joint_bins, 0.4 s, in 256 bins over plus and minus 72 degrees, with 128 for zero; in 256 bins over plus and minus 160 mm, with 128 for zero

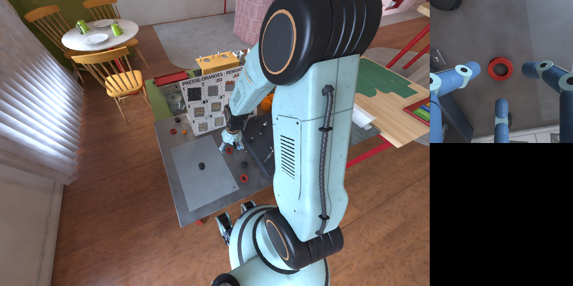R joints 5 22 127 2 23 -52, 360 -36 846, 0 0 -100, 70 71 0, 56, tips 0 -37 147, 31 18 146, -31 18 146. Torso joints 255. Base. Camera 38 183 1489, 49 -21 -85, -38 -92 0

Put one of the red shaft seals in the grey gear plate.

128 131 128 128 126 128 105 128 127 128 129 128 128 128 128 128 128 128 128 128
